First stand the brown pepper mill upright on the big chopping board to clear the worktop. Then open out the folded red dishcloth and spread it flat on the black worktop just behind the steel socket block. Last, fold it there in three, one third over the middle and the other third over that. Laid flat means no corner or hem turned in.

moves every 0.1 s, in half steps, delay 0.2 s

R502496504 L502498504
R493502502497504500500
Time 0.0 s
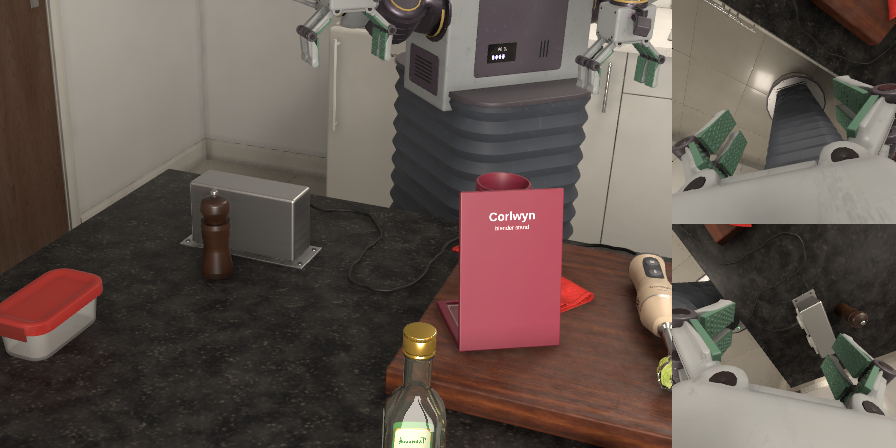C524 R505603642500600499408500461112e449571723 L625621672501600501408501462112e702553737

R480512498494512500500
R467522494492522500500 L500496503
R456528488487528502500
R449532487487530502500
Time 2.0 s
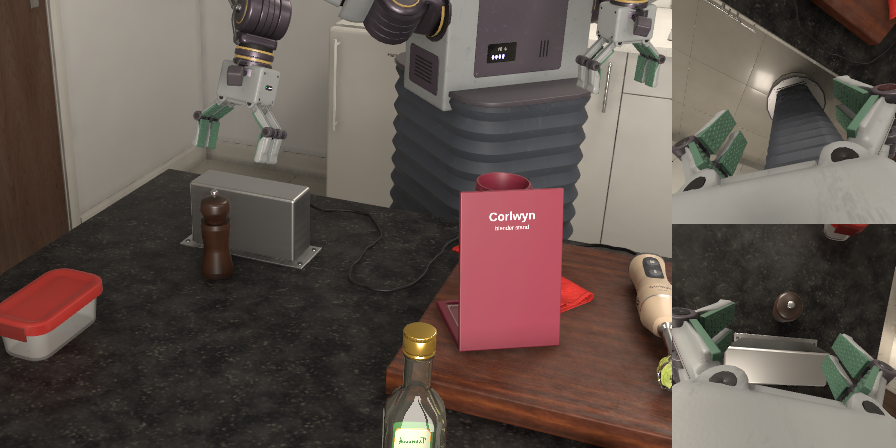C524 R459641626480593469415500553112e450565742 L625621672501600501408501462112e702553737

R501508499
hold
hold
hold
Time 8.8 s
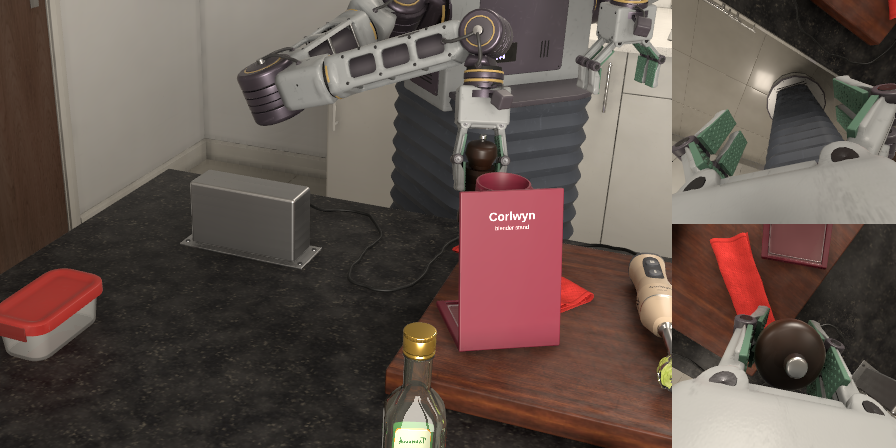C524 R562643615499593463400500501047e473624674 L625621672501600501408501462112e702553737

R608500509500488500500e579496451
R602506503499488499500e575500461
R595518502499488499500
R564536503499492499500
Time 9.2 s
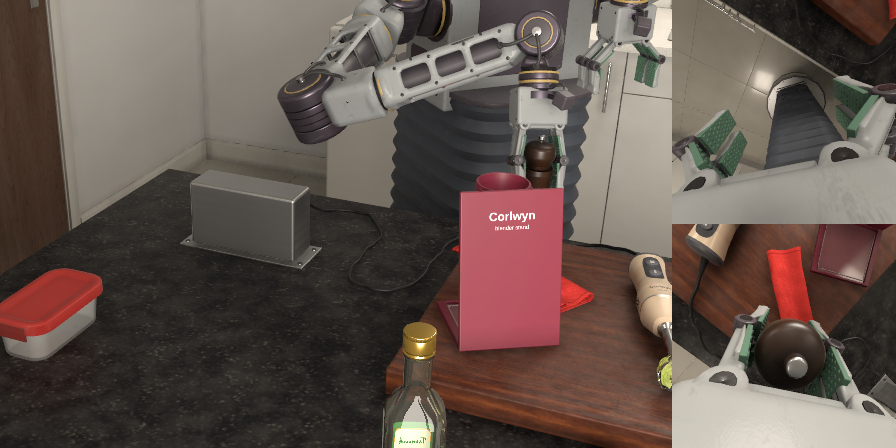C524 R585644617502593463400499492047e492628663 L625621672501600501408501462112e701553737

R530548504
R509546503
R500534503
R497518503
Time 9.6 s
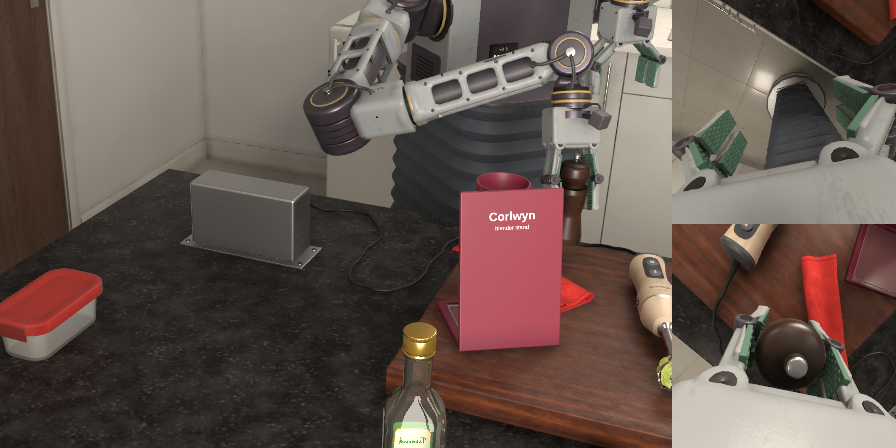C524 R598653617504593463401499487047e502632660 L625621672501600501408501462112e701553737

R500504503
hold
hold
hold
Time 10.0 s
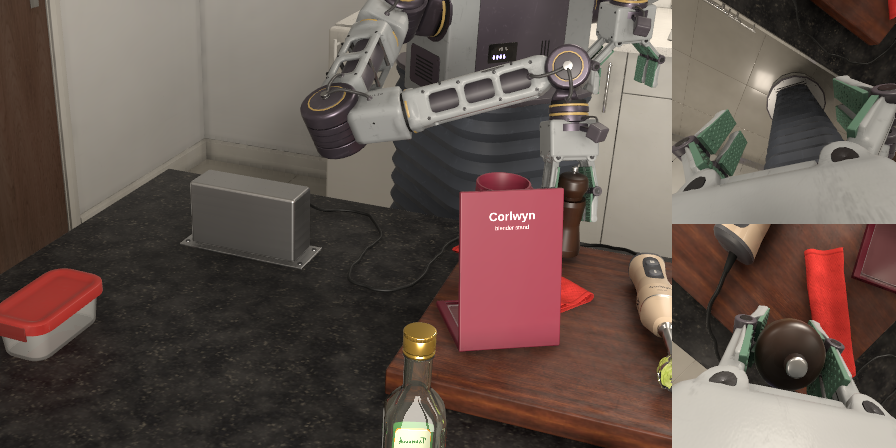C524 R597657617505593463401500487047e501634661 L625621672501600501408501462112e701553737

R499500501
R499506501
R500508503
R502506504
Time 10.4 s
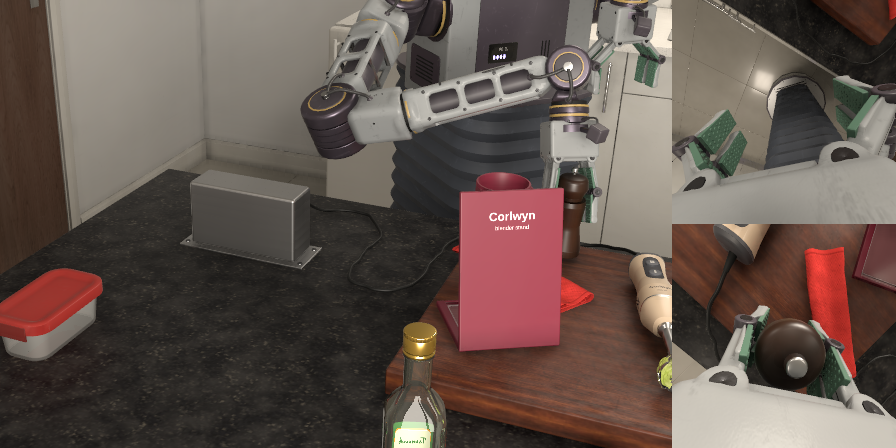C524 R597658617505593463401500487047e501634661 L625621672501600501408501462112e701553737

R500506503
R500508503
R500496503
hold
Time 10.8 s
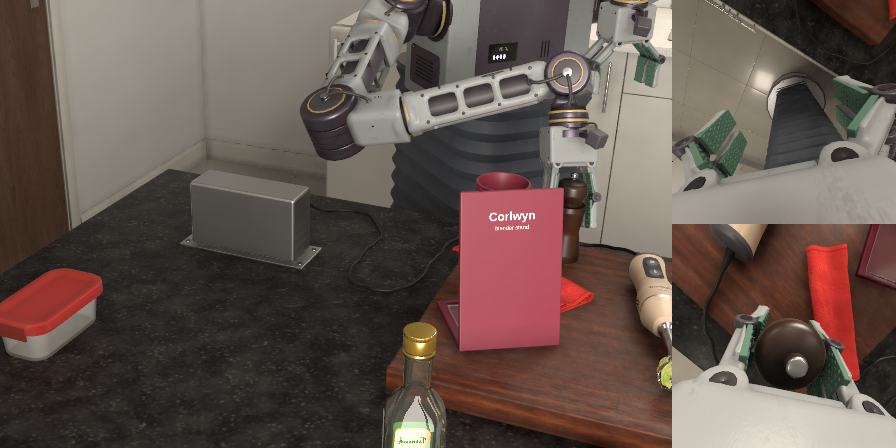C524 R597660617505593463401500487047e501635661 L625621672501600501408501462112e701553737

hold
hold
hold
hold
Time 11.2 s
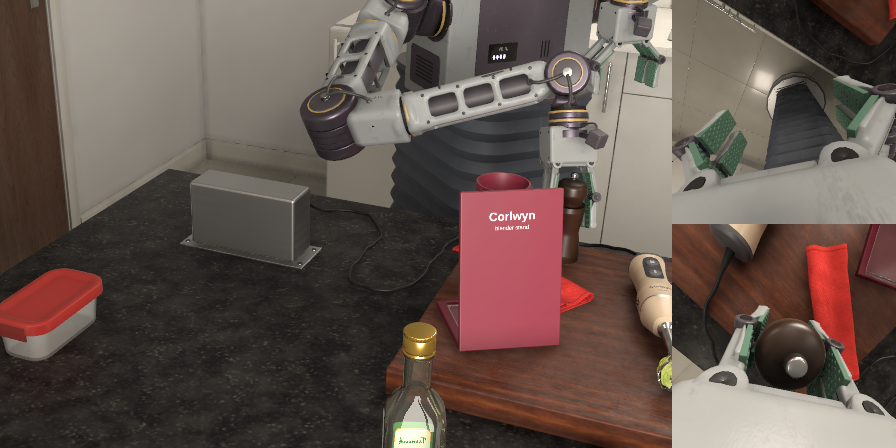C524 R597660617505593463401500487047e501635661 L625621672501600501408501462112e701553737

hold
hold
R500496503500500500514
R500496503500500500509
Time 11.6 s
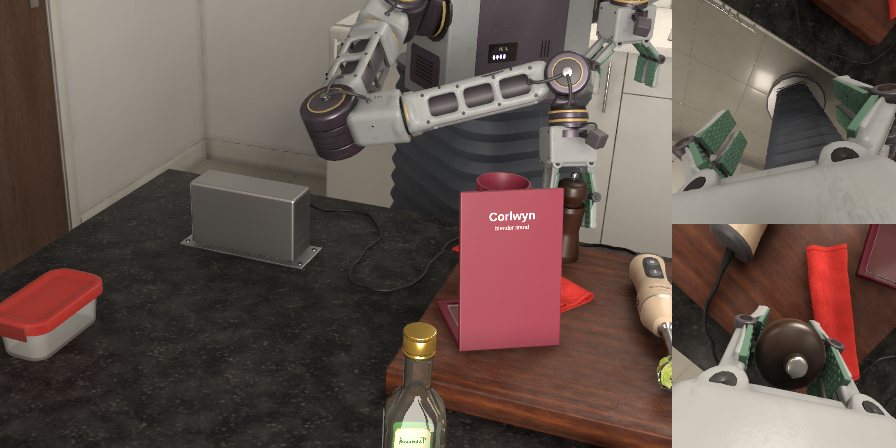C524 R597660617505593463401500487047e501635661 L625621672501600501408501462112e701553737

hold
hold
R502498504500500500518
hold
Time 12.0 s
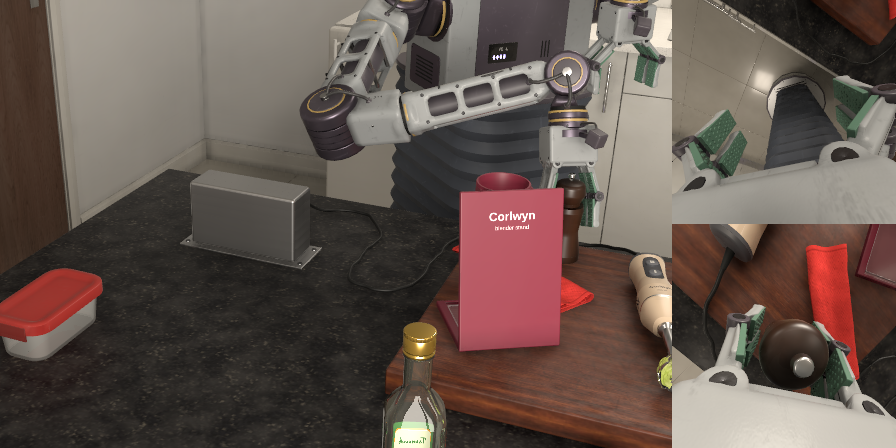C524 R597660617505593463401500487057e501635661 L625621672501600501408501462112e701553737

hold
hold
R500496503500500500509
hold
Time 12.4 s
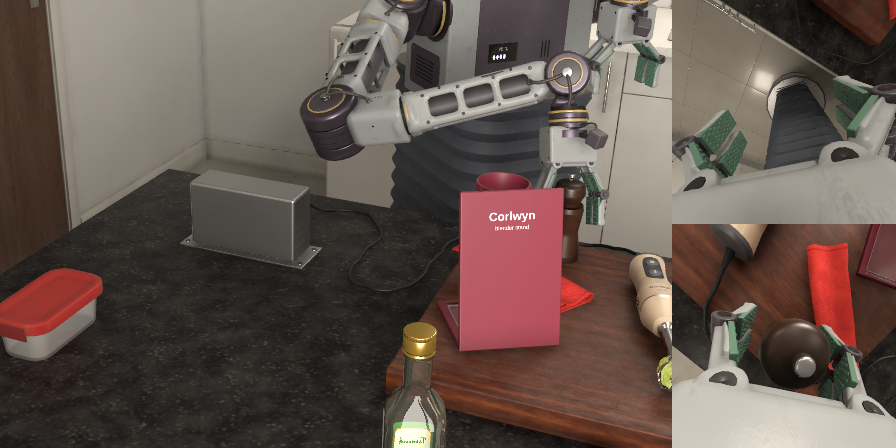C524 R597660617505593463401500487075e501635661 L625621672501600501408501462112e701553737

hold
hold
R500494503
R499478510
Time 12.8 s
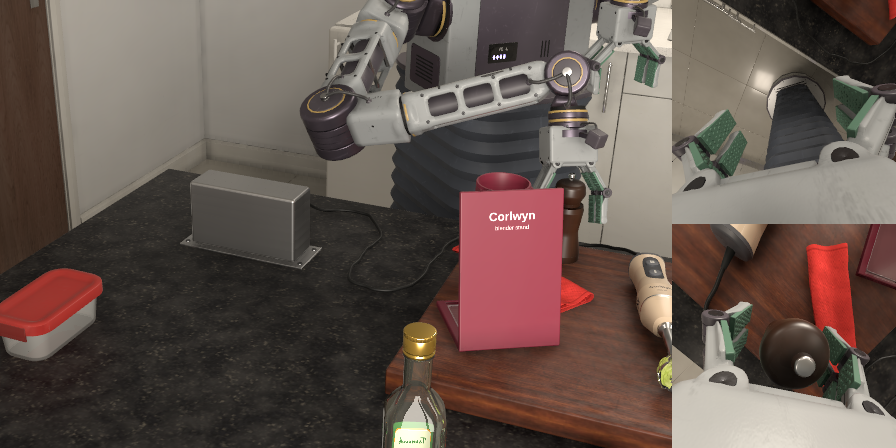C524 R597660617505593463401500487084e501635661 L625621672501600501408501462112e701553737

R499456518
R498430528e505468486
R494416536500500500503e497438480
R480418533501506499503e478426485
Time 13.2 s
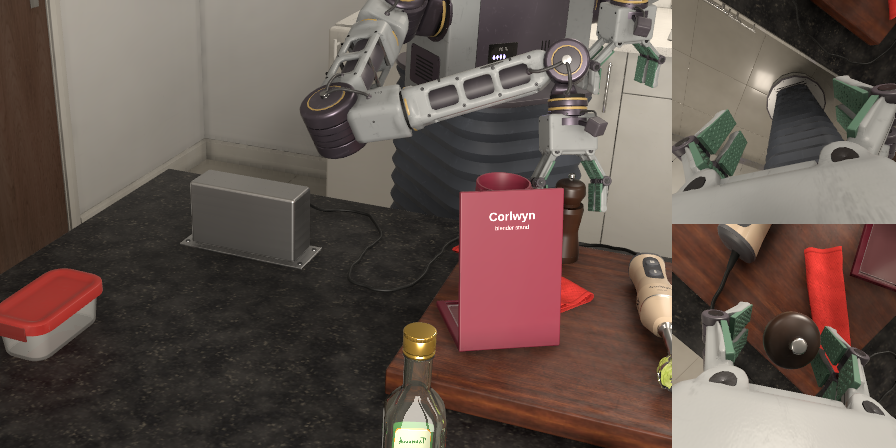C524 R597654619505593463401500487084e501634661 L625621672501600501408501462112e701553737

R462434525504512496490e465430497
R444464513508520491500e448460514
R428490500511528486490e436484530
R419506495511532486500
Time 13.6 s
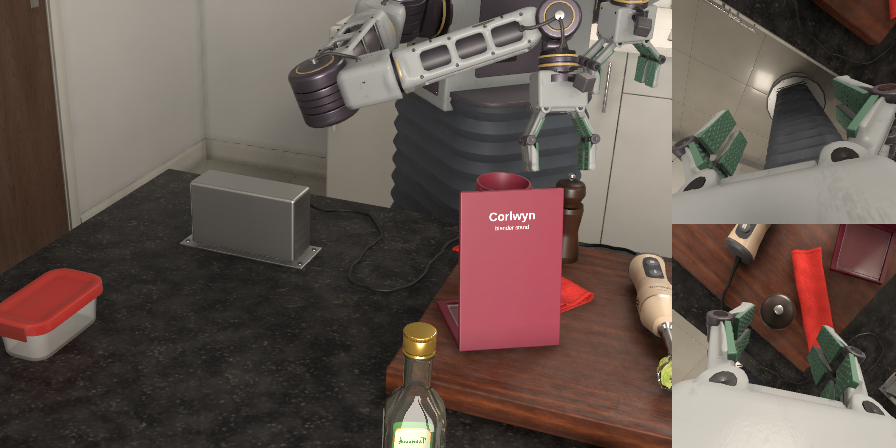C524 R591638625505593464400503493075e496620658 L625621672501600501408501462112e701553737

R416508492511534486493
R421510493511534486500
R431514495511532486495
R448520497511532488500
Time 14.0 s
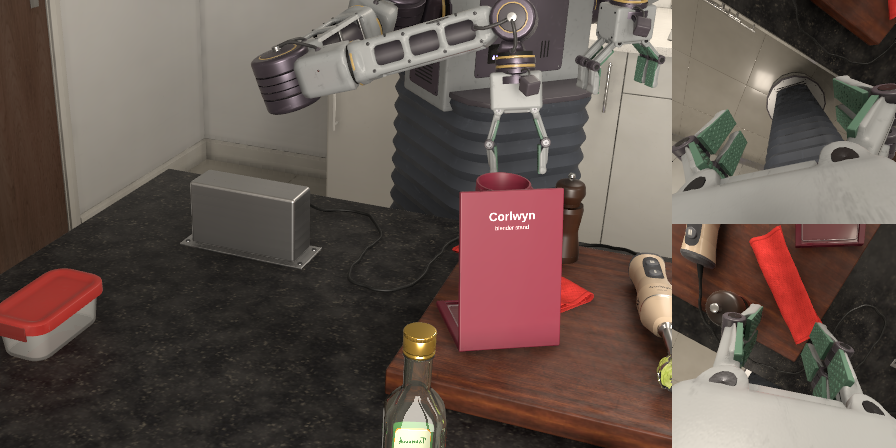C524 R573640623508595470403514518062e480617667 L625621672501600501408501462112e702553737

R460524498511534491495
R473526499514536494500
R484528502514534497495
R494534503513534498500
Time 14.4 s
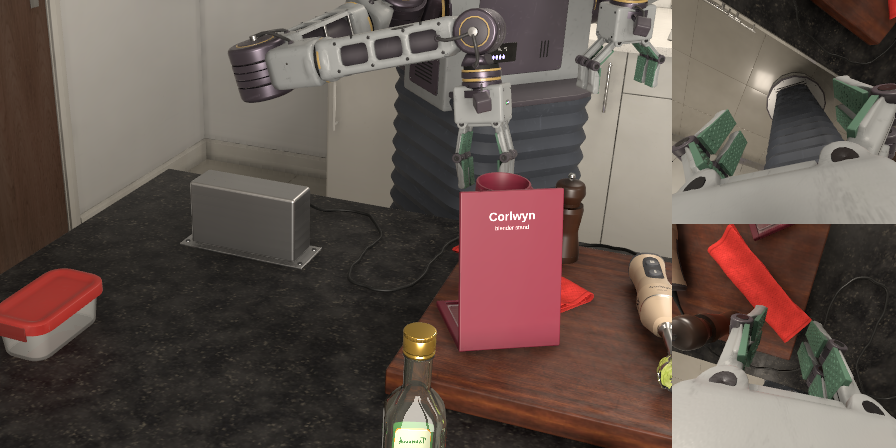C524 R562645622509597477412519544052e469615676 L625621672501600501408501462112e702553737

R499536504513534498496
R500536503513534498500
R500536503511534497497
R502530504511530497500
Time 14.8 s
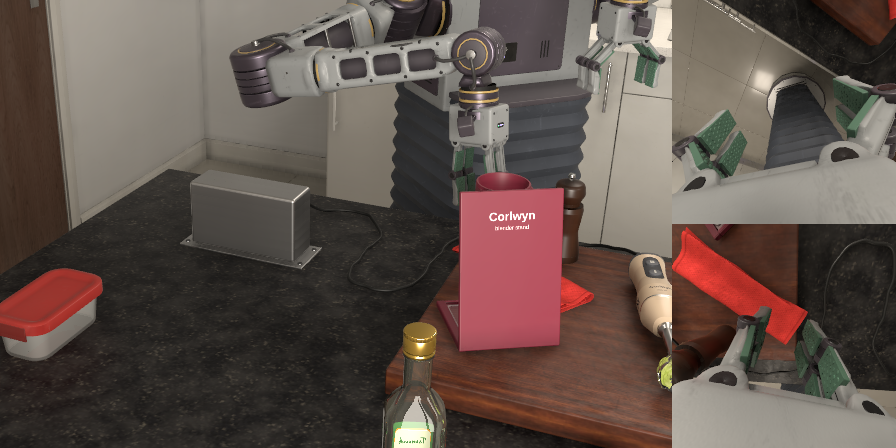C524 R560653622506599485427515567043e469617676 L625621672501600501408501462112e702553737

R502522504508522497500
R500510503
R500500503500502500500
hold
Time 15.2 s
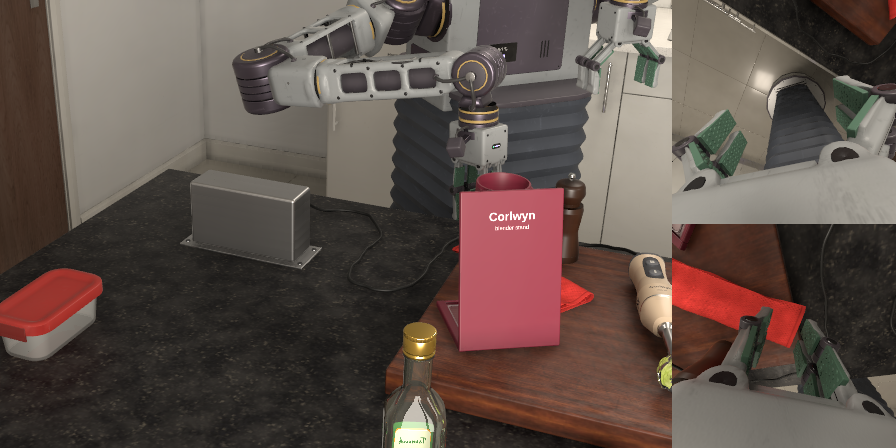C524 R560660622506599492442510581040e470620675 L625621672501600501408501462112e702553737

hold
R502516504
R503534506500498500500
R503540506500496500500
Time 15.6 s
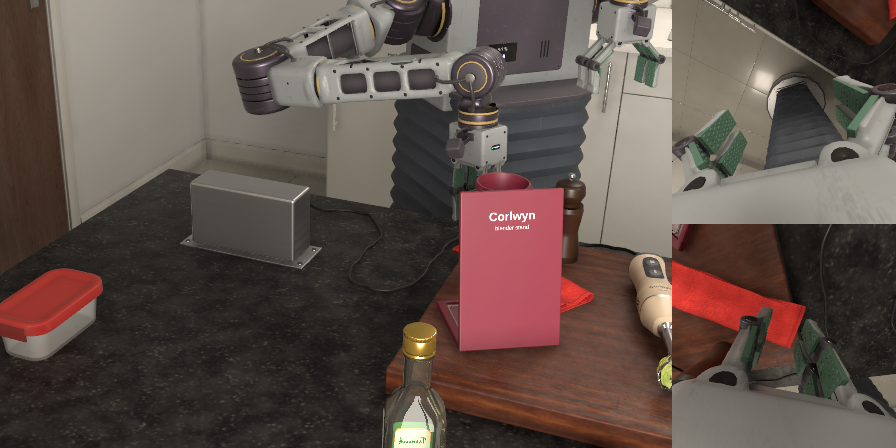C524 R560660622506599492442510581040e470620675 L625621672501600501408501462112e702553737

R503536506
R503522503
hold
hold
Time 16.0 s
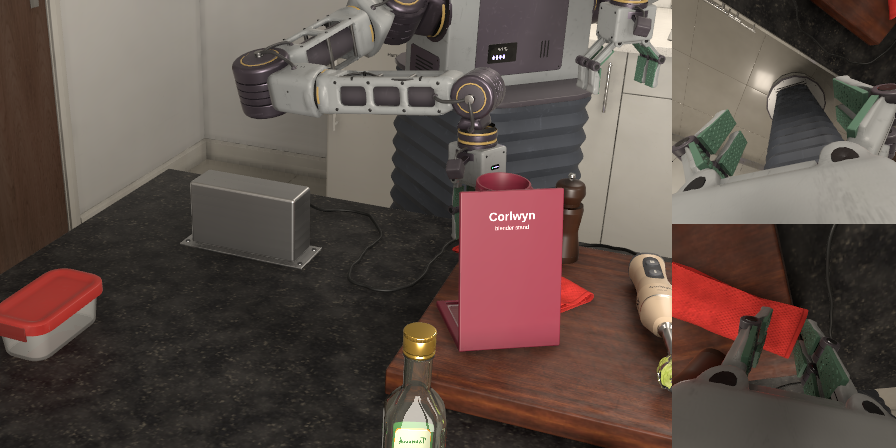C524 R561670623506599492441510580040e470622676 L625621672501600501408501462112e702553737

hold
hold
hold
R500500503
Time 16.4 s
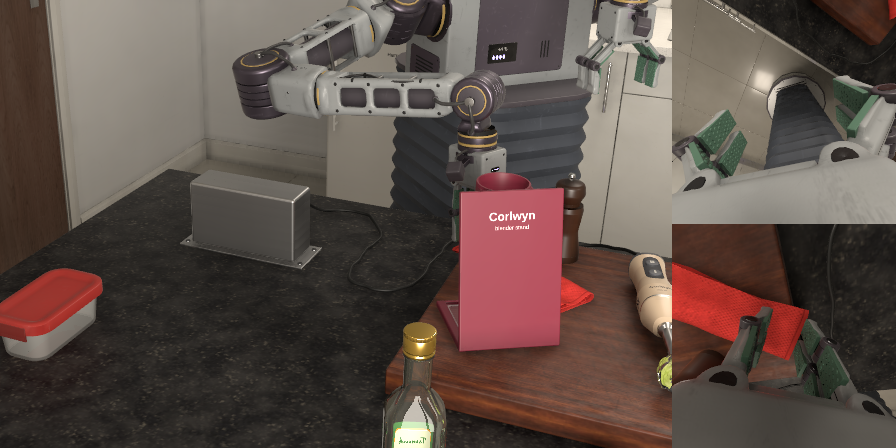C524 R561670622506599492441510580040e470622676 L625621672501600501408501462112e702553737

R500504503
R502508504
R502508504
R500506503
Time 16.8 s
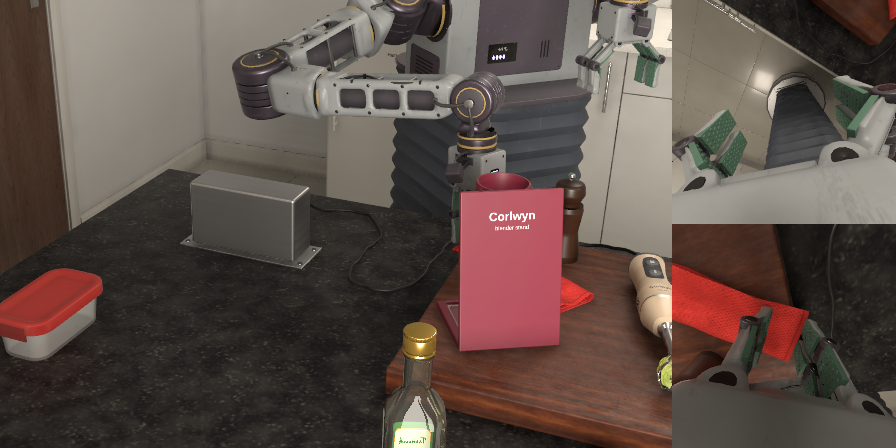C524 R561671622506599492441510580040e470623677 L625621672501600501408501462112e702553737

R500506503
R500508503e503498497
R501506501
R501496501
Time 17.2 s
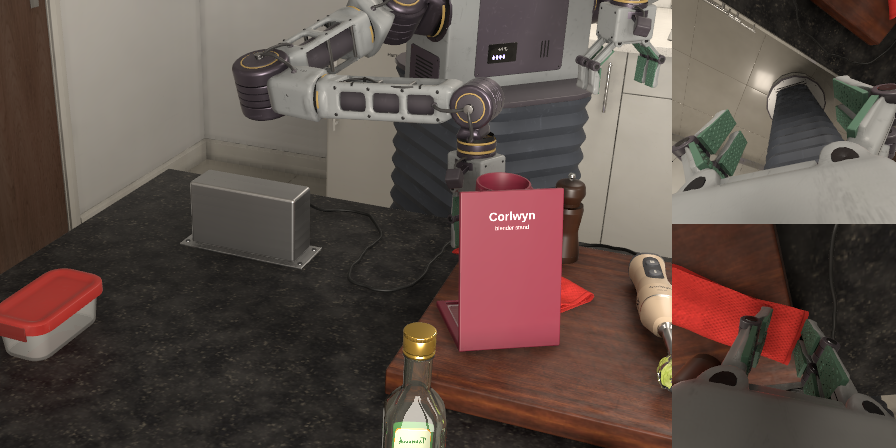C524 R561673623506599492441510580040e470623677 L625621672501600501408501462112e702553737

hold
hold
hold
hold
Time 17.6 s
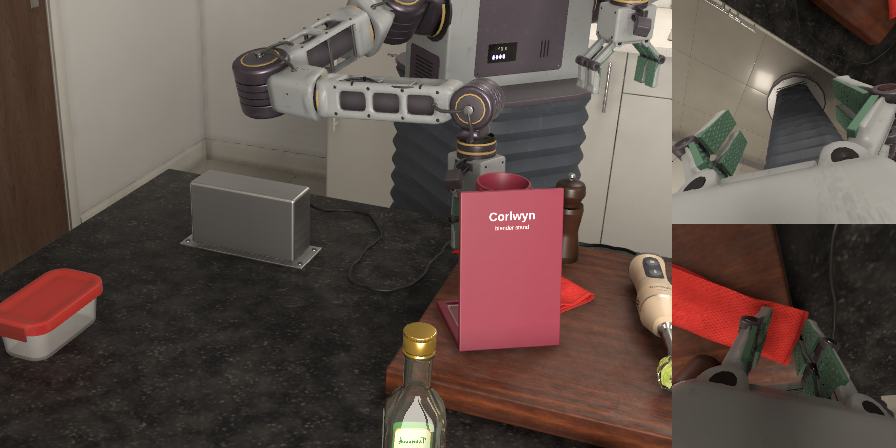C524 R561673622506599492441510580040e470622677 L625621672501600501408501462112e702553737

hold
hold
hold
R500500503500500500490
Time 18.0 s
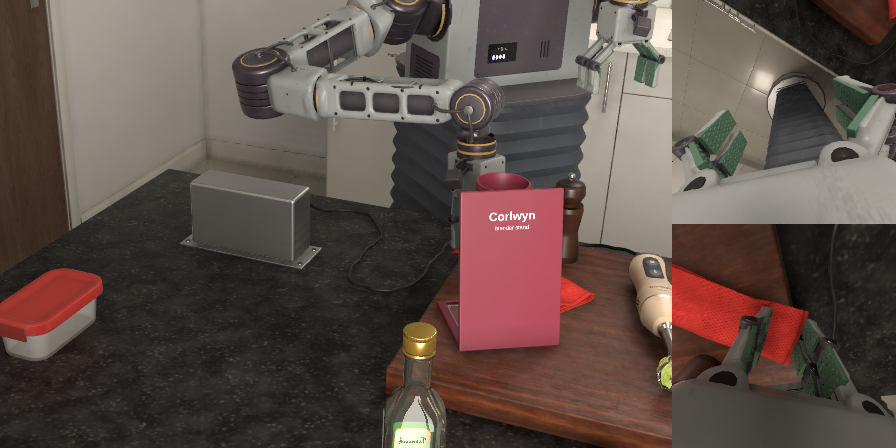C524 R561673622506599492441510580040e470622677 L625621672501600501408501462112e702553737

R500500503500500500490
R503500503500500500490
R503500503500500500490
R501498501500500500490
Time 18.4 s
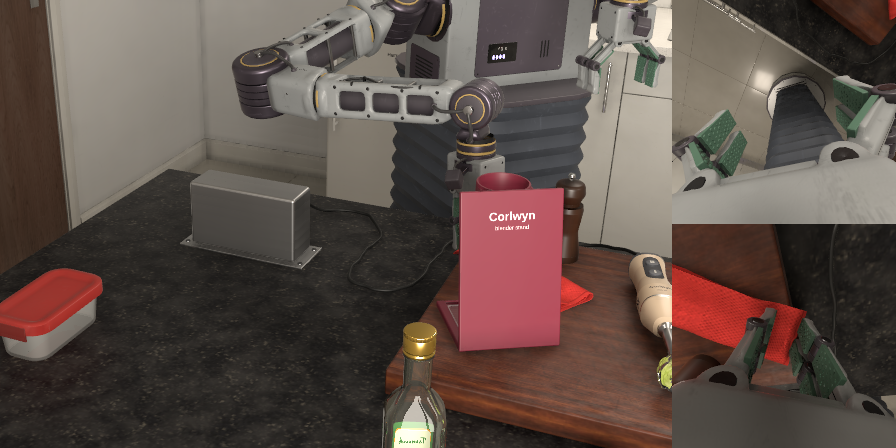C524 R561673623506599492441510580030e469622677 L625621672501600501408501462112e702553737

R501500501500500500490
R503500503500500500490
R502498504500500500495
hold
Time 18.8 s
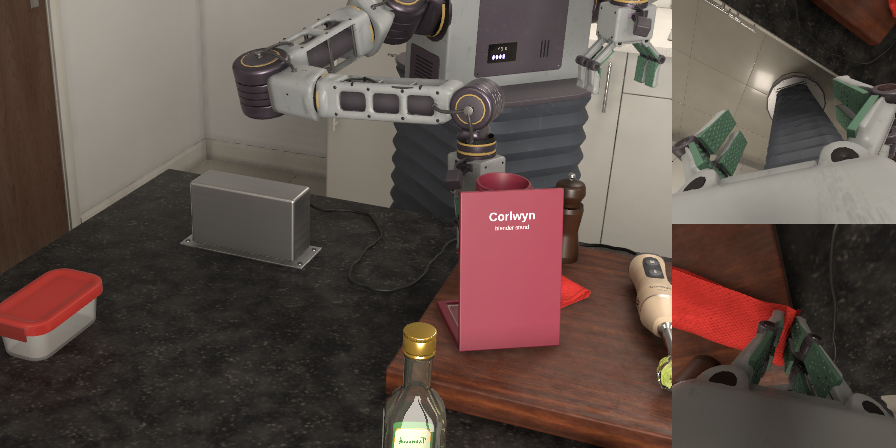C524 R561673622506600492441510580011e470622677 L625621672501600501408501462112e702553737

R500500503
hold
hold
hold
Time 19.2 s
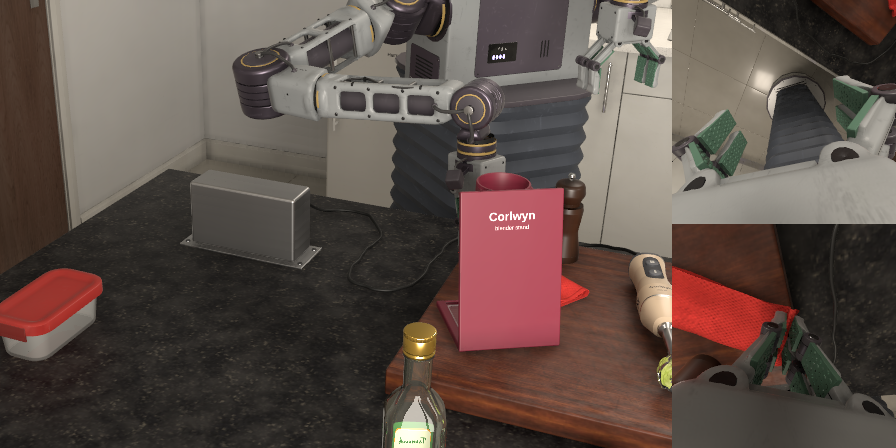C524 R561673622506600492441510580007e470622677 L625621672501600501408501462112e702553737

R503474497494500500500
R505446491492500500500
R507418484489502500500
R508400480486504500500
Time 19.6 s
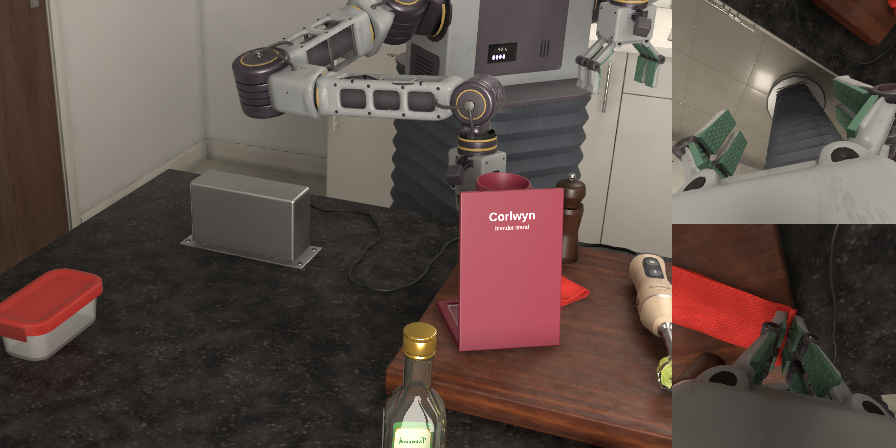C524 R561670622506599490441512580007e470622677 L625621672501600501408501462112e702553737

R504392482484504499500
R498388482482504499500
R487394485479510496500
R477396486474518492500
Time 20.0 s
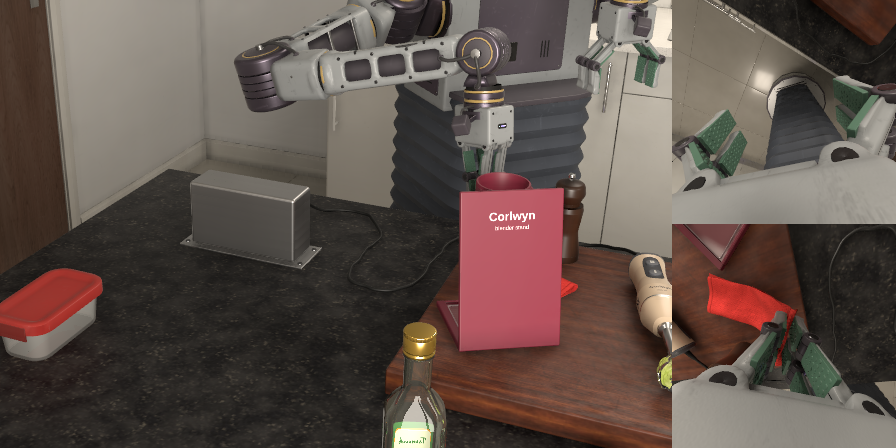C524 R562648617507598479443521579007e471619674 L625621672501600501408501462112e702553737

R467402488471522489500
R459408491471522489500
R442420489474522489500
R425438489477522492500
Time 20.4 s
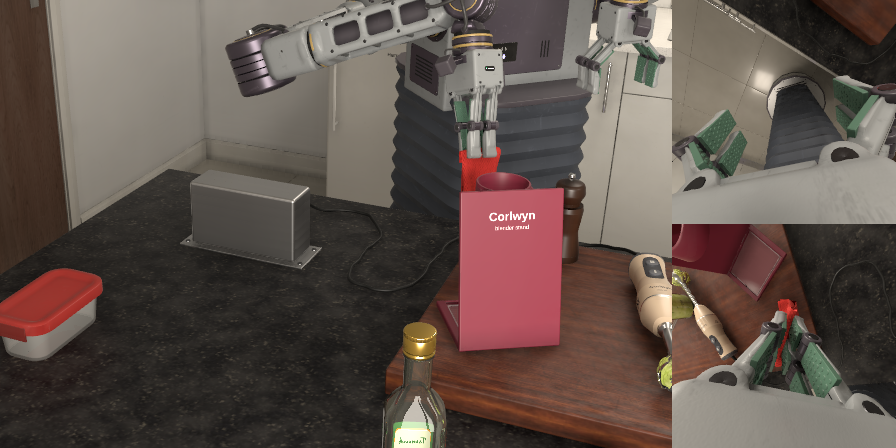C524 R556627613509591459456540580007e468613676 L625621672501600501408501462112e702553737

R408458489486526495500
R399474490494526497500
R395488488497526500500
R395496491499524501500
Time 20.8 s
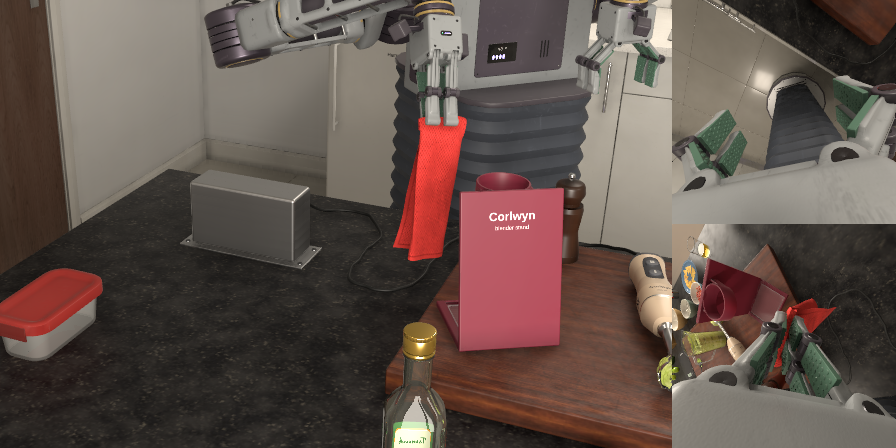C524 R538615610504584446473553580007e457604688 L625621672501600501408501462112e702553737

R394500493499524499500e471464569
R394500493499524499500
R394498493497524500500
R394500493497524500500
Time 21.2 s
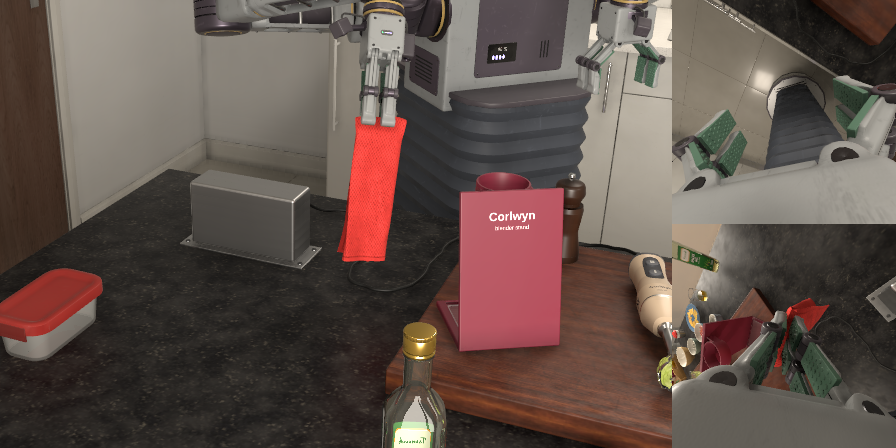C524 R514615607495583445489554583007e448595705 L625621672501600501408501461112e702553737

R395500491497524500500
R394500490497524500500
R395500486499524499500
R395500480499526499500
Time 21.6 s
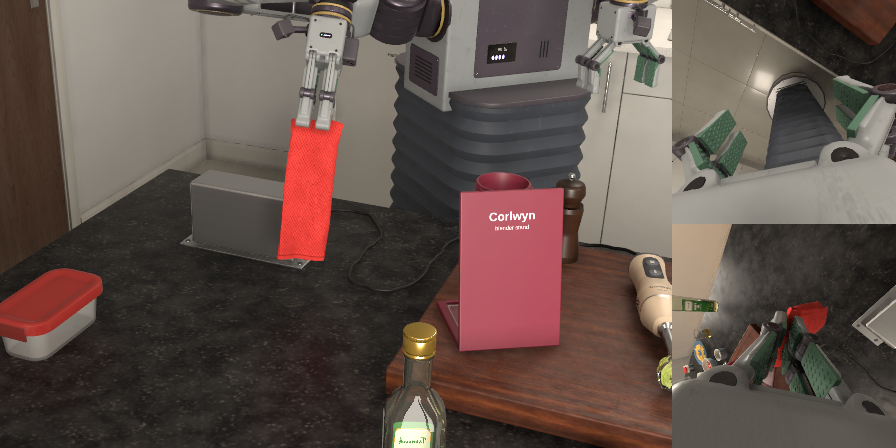C524 R490615604485582445504556583007e445588718 L625621672501600501408501462112e702553737

R400504471499524501500
R404504461499520501500
R410504450501514499500
R415504441503508497500
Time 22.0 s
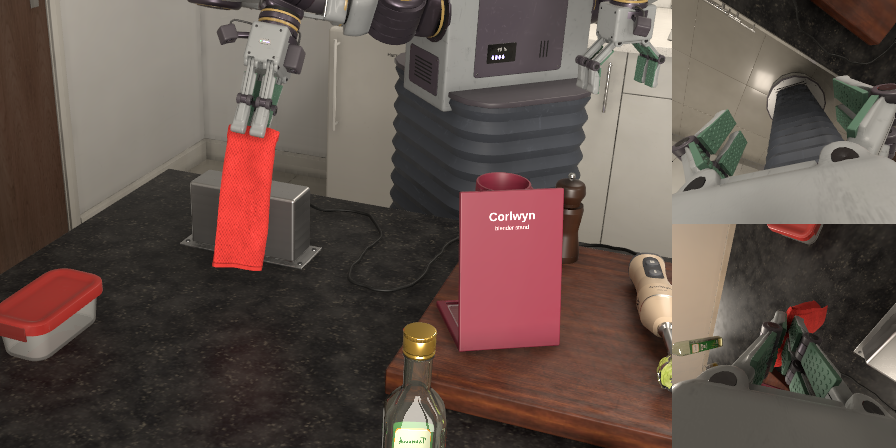C524 R467617598476582449519556581007e445586721 L625621672501600501408501462112e702553737

R422506431503506497500
R430506428503504497500
R437506429503504500500
R443506432503504500500
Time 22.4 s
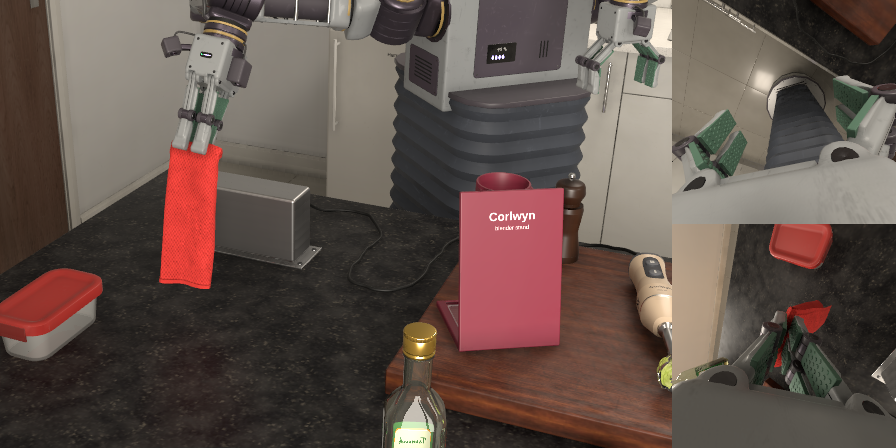C524 R448619583475585453526553581007e447591711 L625621672501600501408501462112e702553737

R452504440501504499500
R462504453500504500500e543534425
R477500472e531516450
R493496490499502501500e516506474
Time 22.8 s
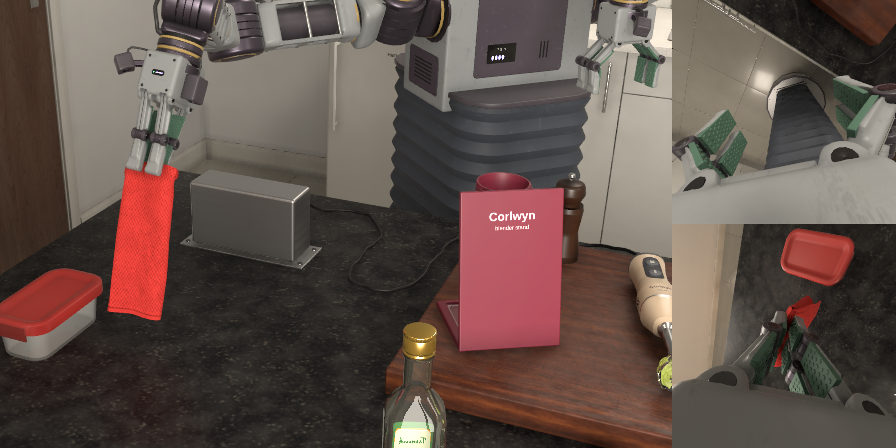C524 R435621569476587456530550581007e454603692 L625621672501600501408501462112e702553738

hold
hold
hold
hold
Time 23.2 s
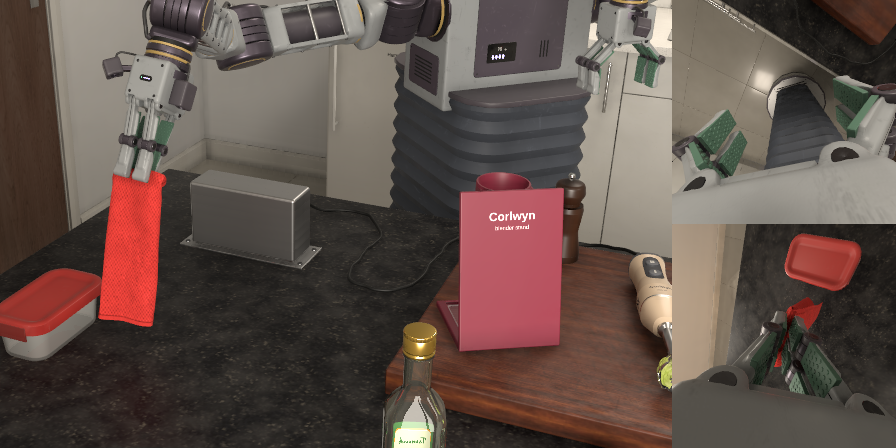C524 R433622566475587456531550581007e458604687 L625621672501600501408501462112e702553738

R504498501
R504496504
hold
hold
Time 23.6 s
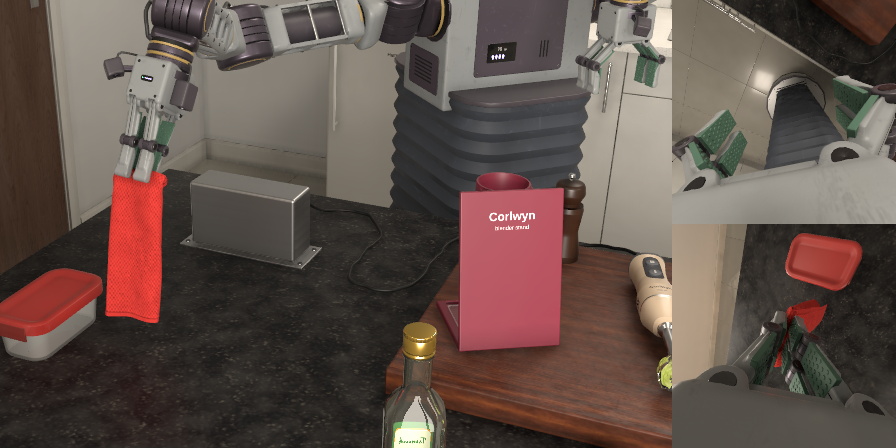C524 R433622566475586456531550581007e458604687 L625621672501600501408501462112e702553738

hold
hold
hold
hold
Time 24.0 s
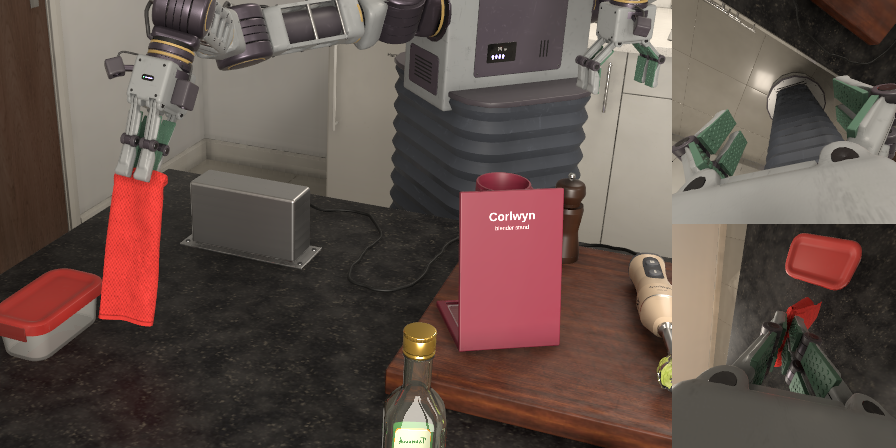C524 R433622566475586456531550581007e458604687 L625621672501600501408501462112e702553738

hold
hold
hold
hold
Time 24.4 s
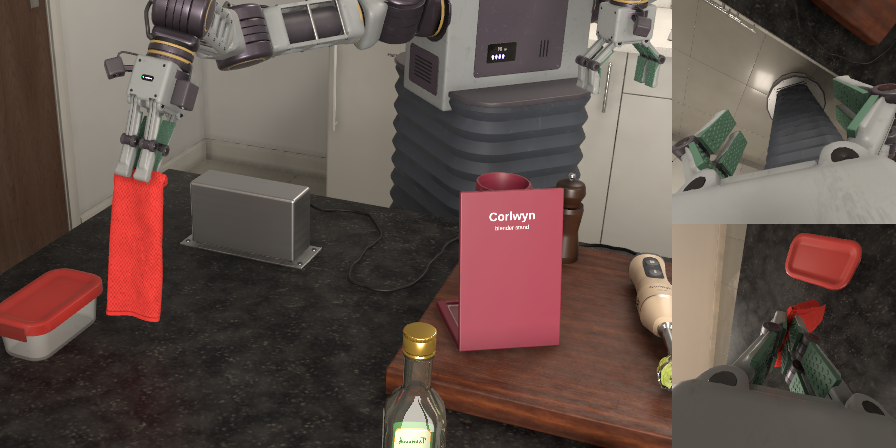C524 R433622566475586456531550581007e458604687 L625621672501600501408501462112e702553738

hold
hold
hold
hold
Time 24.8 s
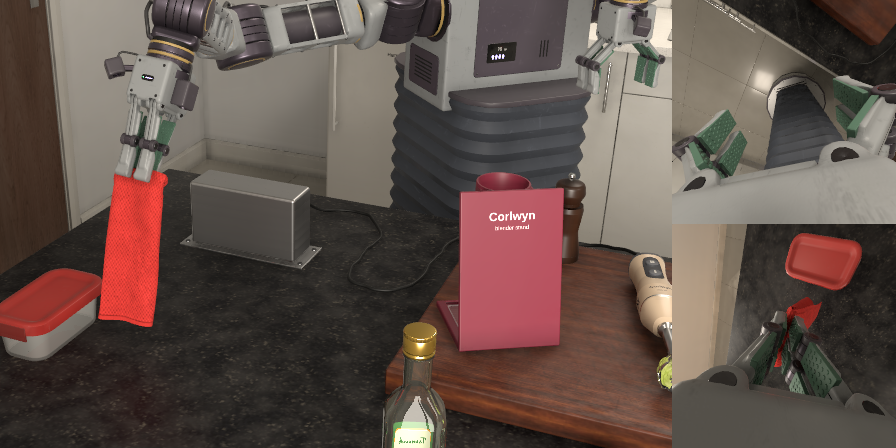C524 R433622566475586456531550581007e458604687 L625621672501600501408501462112e702553738

hold
hold
hold
R503498503
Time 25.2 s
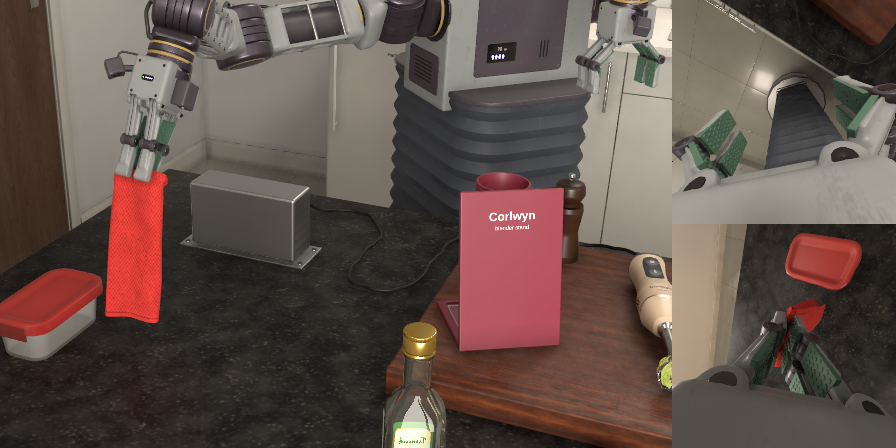C524 R433622566475586456531550581007e458604687 L625621672501600501408501462112e702553738

R504508501
R507518501
R517526502
R530532509499498499500
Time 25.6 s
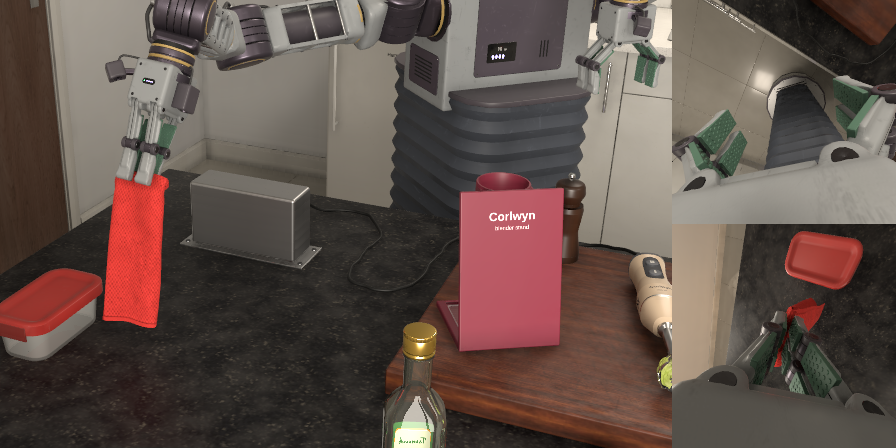C524 R434624566475586456531550581007e458604687 L625621672501600501408501462112e702553738

R540534522500498497500
R540532533503500497500
R534536540508500494500
R528544546511500491500
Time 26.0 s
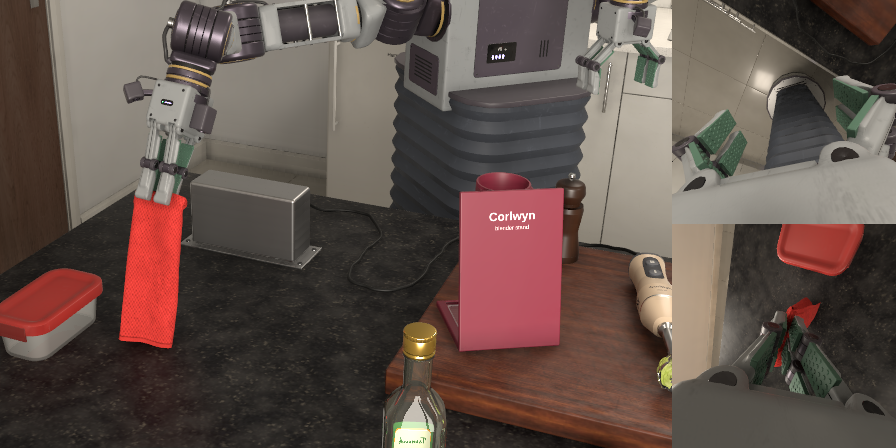C524 R441632568476587456531549581007e455604692 L625621672501600501408501462112e702553738

R521546548514500491500
R520548549515500490500
R520548549514500491500
R520548549515500493500
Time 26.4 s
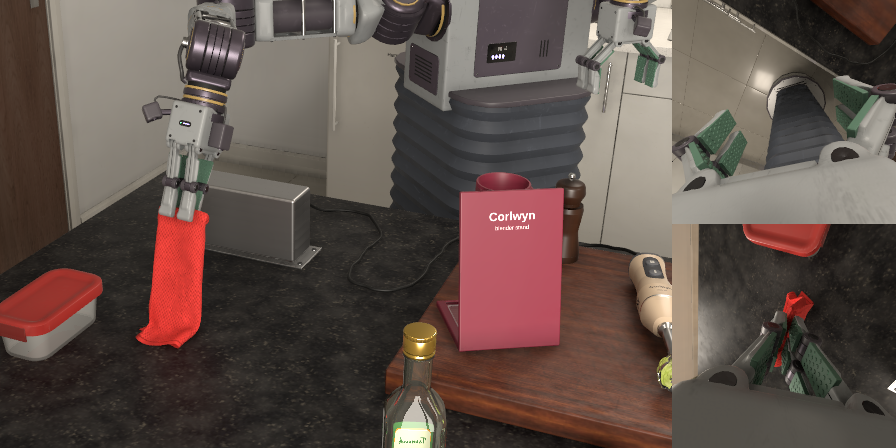C524 R446642577481591464533541585007e451599698 L625621672501600501408501461112e702553738

R518548550515500493500
R520546549514500491500
R520546549514500491500
R519546546515500493500
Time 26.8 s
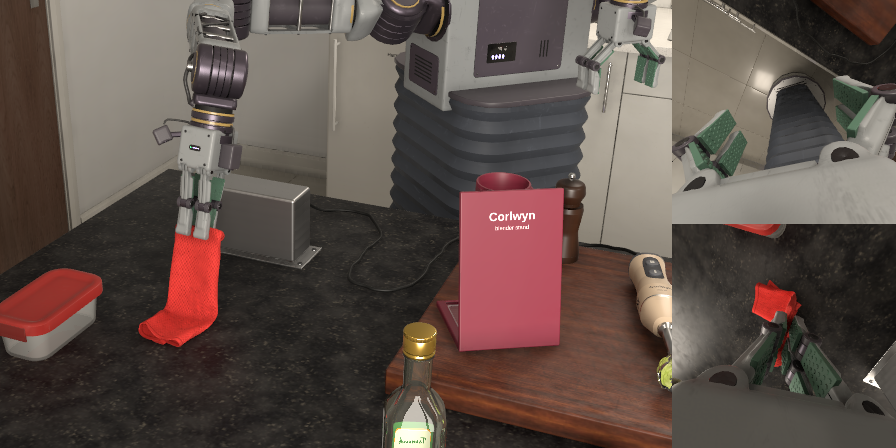C524 R450654588486596474535529589007e449595703 L625621672501600501408501462112e702553737

R518546548515500493500e499506501
R521546548514500491500e497508506
R521546548514500491500e499506501
R520544549515500493500
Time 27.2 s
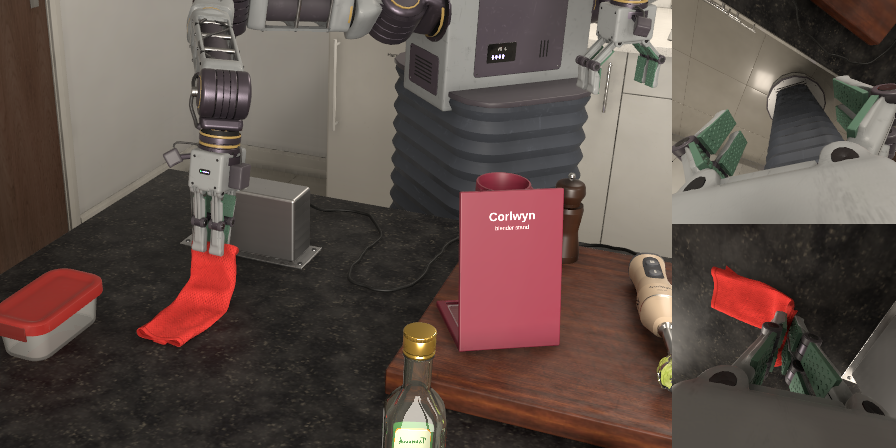C524 R454665598491598485537517591007e448593706 L625621672501600501408501461112e702553737

R518544550514500494500
R518538545513500493500
R516530538510500493500
R512520531507500496500
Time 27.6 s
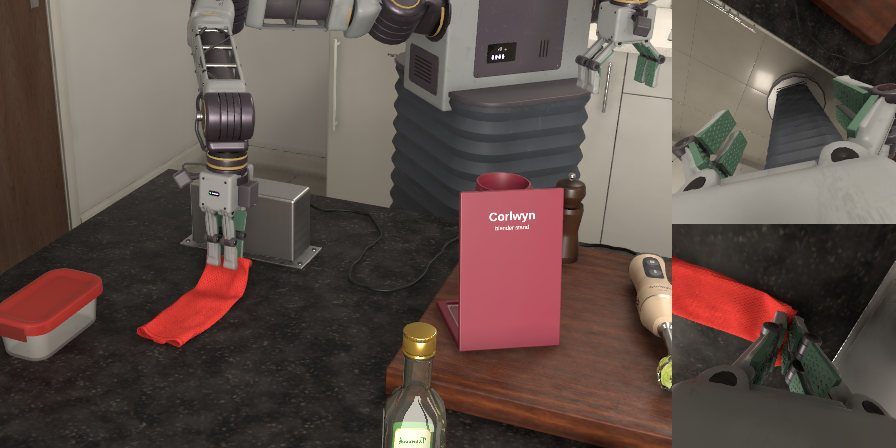C524 R458676608497600495537506593007e447593708 L625621672501600501408501462112e702553737

R508508518
hold
hold
hold
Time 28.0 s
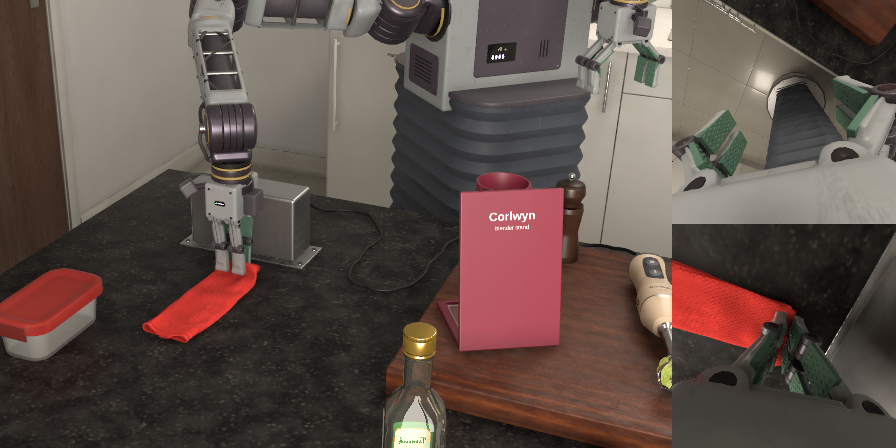C524 R460680612499600499537501593007e447592709 L625621672501600501408501462112e702553737

hold
R500494503
hold
hold
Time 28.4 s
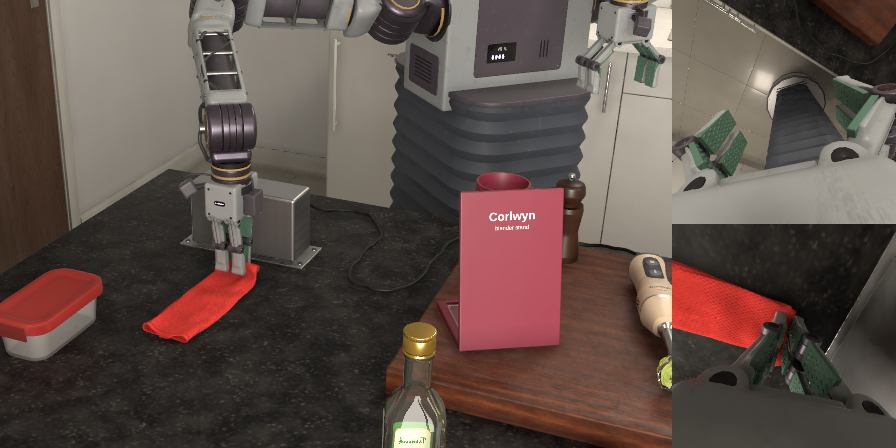C524 R460680612500600500538501593007e447592709 L625621672501600501408501462112e702553737

hold
R500496503500500500521
hold
hold
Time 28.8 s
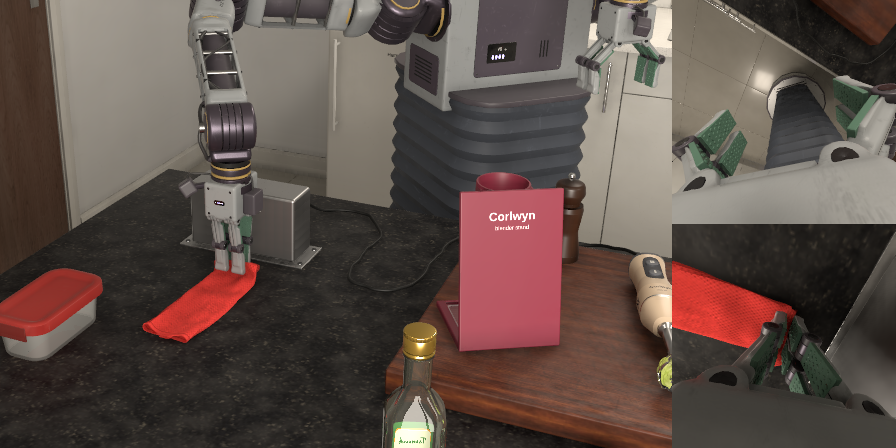C524 R460680612499600500538501593007e447592709 L625621672501600501408501462112e702553737

hold
R501484501
R501460501
R496448496500494500500
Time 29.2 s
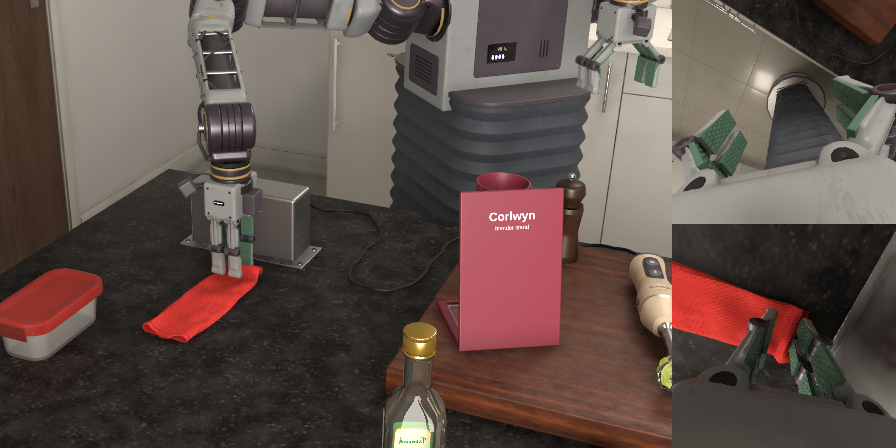C524 R460680612500600500538500593028e447592709 L625621672501600501408501462112e702553737

R488454486500482500500
R485470478500472503505
R482482472499468504500
R479490469499466504500
